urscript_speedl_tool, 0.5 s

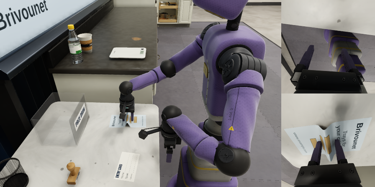R -72 641 741, -1 100 0, -100 -1 1, 32. L 96 594 497, 0 100 0, 7 0 100, 68. Camera 1401, -1 55 83, 100 1 0

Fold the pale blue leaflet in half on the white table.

speedl(in_tool([0.000, 0.000, -0.013, 0.01, 0.00, 0.00]), a=5) # right
rq_move(210) # right
speedl(in_tool([0.000, 0.000, 0.000, 0.00, 0.00, 0.00]), a=5) # left
rq_move(0) # left
